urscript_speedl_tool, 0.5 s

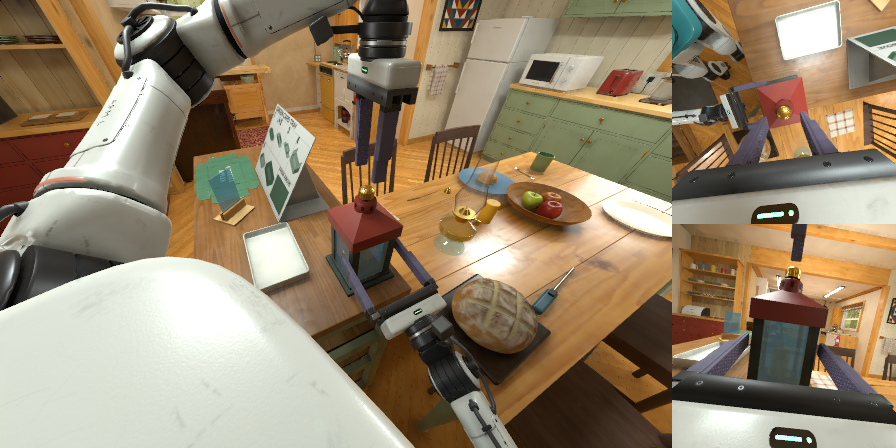R 85 393 342, -43 -17 89, 90 0 44, 128. L 63 197 386, 0 100 0, -36 0 93, 60. Base. Head 45 41. Camera 500, 0 66 75, 100 0 0

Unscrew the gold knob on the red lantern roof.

speedl(in_tool([-0.002, 0.000, 0.039, 0.00, 0.00, 0.00]), a=5) # right
rq_move(0) # right
speedl(in_tool([0.000, 0.000, 0.000, 0.00, 0.00, 0.00]), a=5) # left
rq_move(136) # left
set_base([0.000, 0.000, 0.000])
set_head([0.00, 0.00])
